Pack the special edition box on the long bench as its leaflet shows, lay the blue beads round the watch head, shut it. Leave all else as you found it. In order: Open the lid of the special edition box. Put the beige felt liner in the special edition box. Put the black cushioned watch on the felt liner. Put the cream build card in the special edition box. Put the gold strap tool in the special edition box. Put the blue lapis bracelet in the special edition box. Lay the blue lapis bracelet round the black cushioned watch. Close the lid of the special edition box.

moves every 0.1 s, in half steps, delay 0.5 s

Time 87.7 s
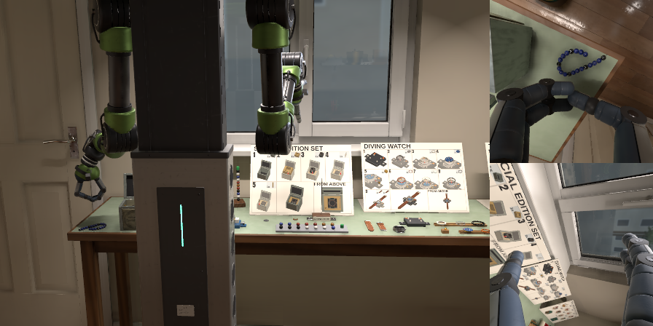C513 R552555740526536590510407535126t500425646i512574647m488574647e521573631 L353647719510599502403510477000t500505627i512495629m488496629e401572646

L526560482502584499500m500495500
L526556482502582499500
L522550484503574501500
L519538487503558501500
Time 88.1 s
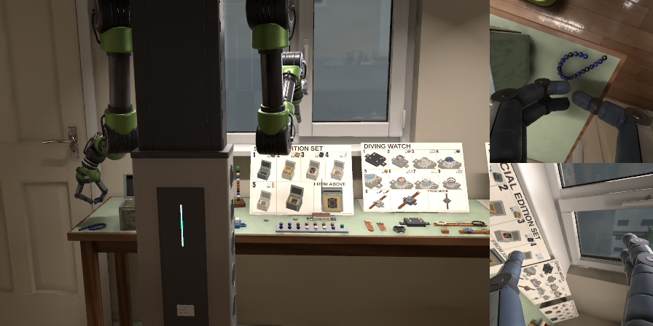C513 R552555740526536590510407535126t500425646i512574647m488574647e521573631 L354649718511599500401511491006t500512629i512488630m488489630e402573644

L513528489502542499500
L508516493502526499500
hold
hold
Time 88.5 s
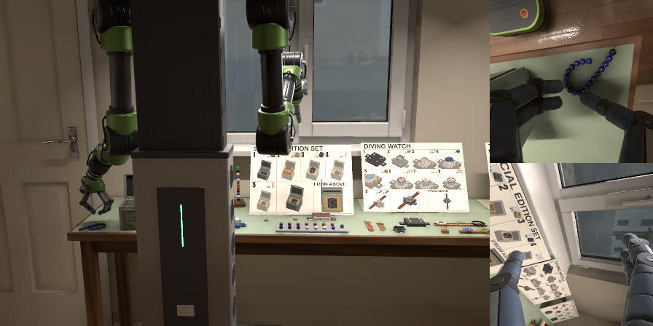C513 R553555740526536590510407535126t500425646i512574647m488574647e521573632 L359659715510599495408511536019t500519629i512482631m488482631e405573639

hold
hold
L501510497
L501520497
